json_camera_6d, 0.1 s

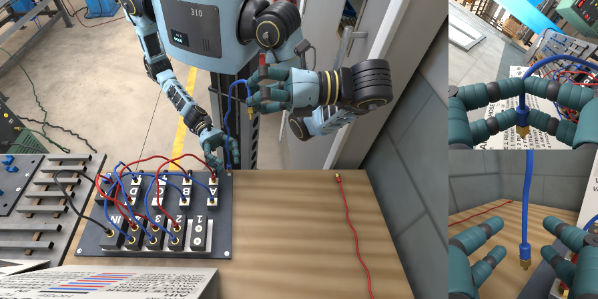R 11 34 783, 51 66 -55, -86 42 -29, 40, tips 19 -28 131, 19 28 131, -19 28 131, -19 -28 131. L 32 -103 478, -99 4 15, 16 8 98, 0, tips 19 8 109, 19 -6 107, -19 -12 108, -19 11 108. Base. Camera 1591, -6 -64 -77
{"right": {"position": [0.011, 0.034, 0.783], "rotation": [-0.037, -0.623, -0.781, -0.861, 0.417, -0.292], "gripper": 0.040, "thumb": [0.019, -0.028, 0.131], "index": [0.019, 0.028, 0.131], "middle": [-0.019, 0.028, 0.131], "ring": [-0.019, -0.028, 0.131]}, "left": {"position": [0.032, -0.103, 0.478], "rotation": [-0.024, -0.996, 0.090, 0.156, 0.085, 0.984], "gripper": 0.000, "thumb": [0.019, 0.008, 0.109], "index": [0.019, -0.006, 0.107], "middle": [-0.019, -0.012, 0.108], "ring": [-0.019, 0.011, 0.108]}, "base": [0.000, 0.000, 0.000]}

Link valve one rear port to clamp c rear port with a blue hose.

{"right": {"position": [0.011, 0.033, 0.784], "rotation": [-0.037, -0.624, -0.781, -0.861, 0.416, -0.292], "gripper": 0.031, "thumb": [0.019, -0.022, 0.131], "index": [0.019, 0.023, 0.131], "middle": [-0.019, 0.023, 0.131], "ring": [-0.019, -0.023, 0.131]}, "left": {"position": [0.032, -0.103, 0.478], "rotation": [-0.023, -0.996, 0.089, 0.156, 0.084, 0.984], "gripper": 0.000, "thumb": [0.019, -0.001, 0.103], "index": [0.019, 0.003, 0.099], "middle": [-0.019, 0.000, 0.100], "ring": [-0.019, -0.001, 0.100]}, "base": [0.000, 0.000, 0.000]}
